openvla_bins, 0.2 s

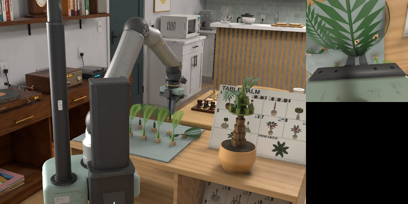R 85 47 1838, -5 97 23, 80 18 -57, 11. Base. Camera 686, 2 -96 -28

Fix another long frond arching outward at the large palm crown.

137 100 117 128 171 140 0 128 128 128
